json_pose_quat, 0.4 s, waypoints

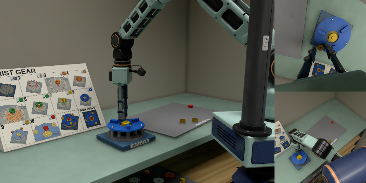R 372 418 90, 0 0 -100, -95 30 1, 37. Base. Camera -691 492 386, 97 -12 -19, -12 -99 0
{"arm": {"position": [0.372, 0.418, 0.090], "rotation": [0.001, 0.590, -0.807, -0.003], "gripper": 0.037}, "base": [0.000, 0.000, 0.000]}

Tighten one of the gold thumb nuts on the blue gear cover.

{"arm": {"position": [0.371, 0.416, 0.091], "rotation": [0.000, 0.748, -0.664, -0.003]}, "base": [-0.001, 0.000, 0.000]}
